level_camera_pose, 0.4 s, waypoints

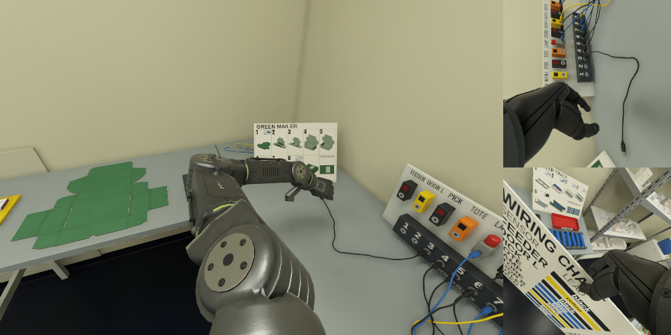R 287 249 -794, -17 98 10, 87 19 -46, 0, tips 12 34 104, 17 44 105, 4 43 105, -11 42 102, -23 41 91. L 259 547 611, 28 78 56, -90 0 44, 14, tips 12 -21 104, 13 -58 105, 5 -36 62, -8 -34 56, -18 -33 50. Base. Head 86 34. Camera 1561, 0 56 83, 100 0 0
R572562051483598510587519454000t500500500i500500500m500500500r500500500l500500500 L565637403528578556410500544014t500500500i500500500m500500500r500500500l500500500 B500500500 E500500

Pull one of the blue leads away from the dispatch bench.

R572553052483598510587519454000t500530483i499478487m500495498r501497499 L536639407500576565400500501014r500500499
